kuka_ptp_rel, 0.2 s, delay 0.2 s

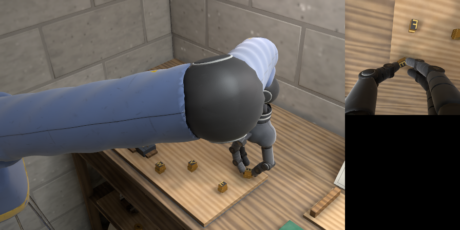R joints 115 44 -124 103 -70 17 37, 757 -318 52, -5 5 -100, -32 95 6, 16, tips 0 -18 177, 15 17 179, -15 24 178. Torso joints 580. Camera 226 -997 829, 33 75 -57, 90 -44 -6

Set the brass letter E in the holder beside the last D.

PTP_REL {A1 1.20, A2 0.14, A3 0.66, A4 0.33, A5 -1.30, A6 0.98, A7 0.07}
GRIP(1.6)
